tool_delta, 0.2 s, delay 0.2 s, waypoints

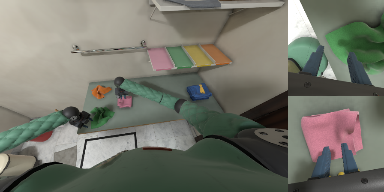R -193 752 512, -5 100 0, -99 -5 -11, 22. L -436 754 265, 5 100 6, 39 -7 92, 46. Base. Head -9 54. Camera 1602, 0 82 58, 100 0 0

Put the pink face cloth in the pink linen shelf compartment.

R501458512486501500500 L500500500500500499500 B500500500 E500499
